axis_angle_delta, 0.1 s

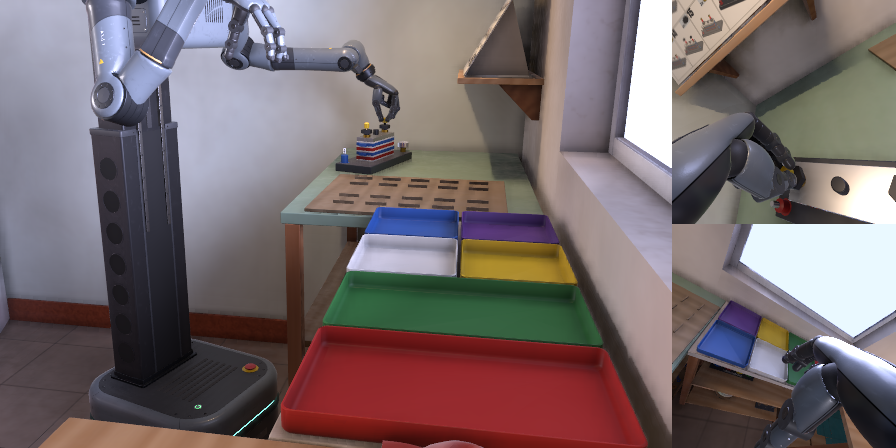R 453 -247 1161, 0 0 -100, 100 0 0, 96, tips 17 -13 122, 29 106 123, 6 107 125, -18 107 121. L 341 611 944, 0 0 -100, -81 -58 0, 4, tips 16 -35 124, 24 -53 124, 6 -58 125, -14 -43 57. Base. Camera 1195 -1297 1198, -46 85 -28, 88 47 0

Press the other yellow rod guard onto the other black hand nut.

left position: 0.0 0.0 -0.5; gripper: 0.0; thumb: 0.4 -3.0 -1.4; index: -0.1 1.6 -0.8; middle: 0.0 1.4 -0.7; ring: 0.0 0.0 0.1
base: 0.0 0.0 0.0
